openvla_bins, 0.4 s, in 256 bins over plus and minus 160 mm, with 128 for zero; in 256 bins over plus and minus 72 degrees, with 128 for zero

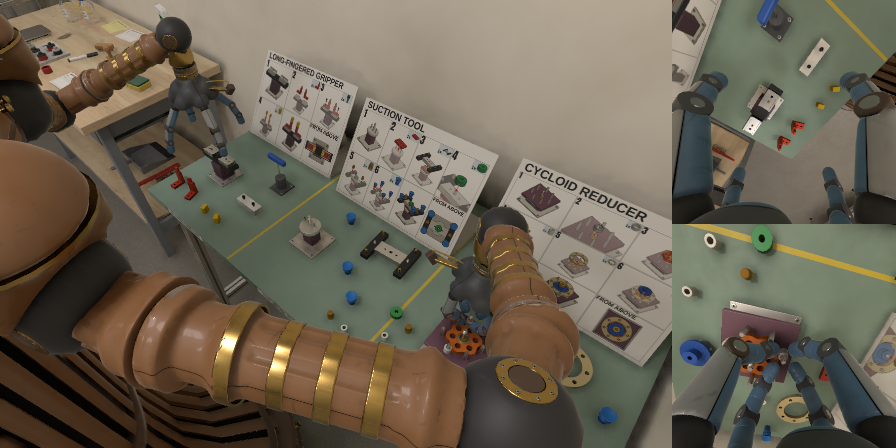R 296 202 912, 5 68 73, 97 -22 13, 26, tips 0 -23 179, 22 0 178, 0 23 179, -23 0 179. L -377 -265 1211, 5 68 73, 59 57 -57, 195, tips 0 110 179, 110 0 179, 0 -110 179, -110 0 179. Base. Camera 900, -6 -68 -73

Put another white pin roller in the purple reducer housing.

126 118 117 128 128 127 38 128 126 128 130 128 129 128 130 128 126 128 128 128 128 128 128 128 128 255 128 128 128 128 128 128 128 128 128 128 128 128 128 128 128
